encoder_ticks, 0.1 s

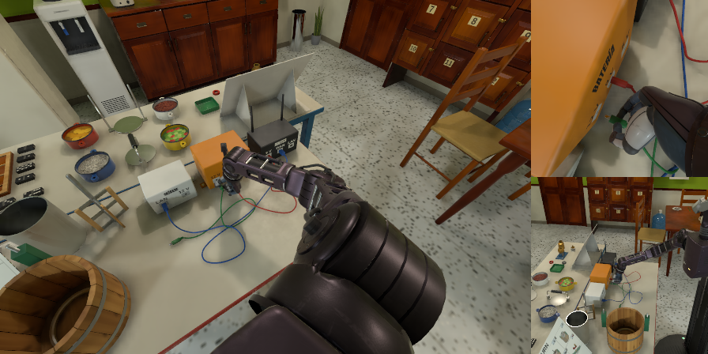R joints 22 44 -27 73 49 -63 134, 520 -343 34, 59 50 -63, -28 -61 -74, 1, tips 14 28 90, 16 46 92, 5 38 52, -8 36 47, -18 35 43. Torso joints 752. Base. Head -52 51. Camera 98 -63 687, 39 -50 -78, -79 -61 0
2293,2552,1743,2880,2606,1329,3570,1,14,28,90,16,46,92,5,38,52,-8,36,47,-18,35,43,752,0,0,2048,1453,2626

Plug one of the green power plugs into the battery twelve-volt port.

2308,2545,1741,2857,2607,1330,3557,0,17,47,79,20,29,79,5,38,52,-8,36,47,-18,35,43,752,0,0,2048,1454,2626
